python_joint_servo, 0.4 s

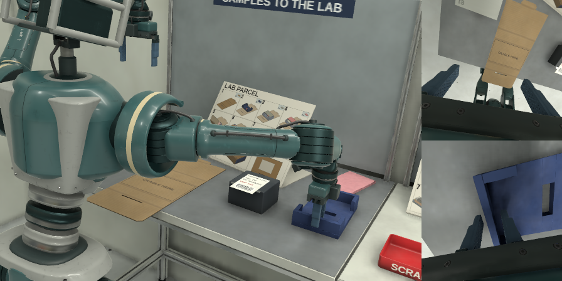R joints 102 73 -122 83 -84 70 -79, 439 -499 38, 0 -1 -100, 100 -5 0, 32. L joints 137 23 -116 74 -48 98 -136, 477 139 392, 0 0 -100, 0 -100 0, 110. Torso joints 422. Base. Camera -711 -726 665, 84 42 -34, 46 -88 6
right.servo_j([1.775, 1.269, -2.135, 1.454, -1.468, 1.219, -1.375])
right.gripper.move(0.032)
left.servo_j([2.393, 0.403, -2.028, 1.300, -0.840, 1.710, -2.370])
left.gripper.move(0.110)
torso.move(0.422)
base.move(0.000, 0.000, 0.000)

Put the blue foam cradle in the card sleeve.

right.servo_j([1.757, 1.266, -2.137, 1.449, -1.467, 1.197, -1.377])
right.gripper.move(0.029)
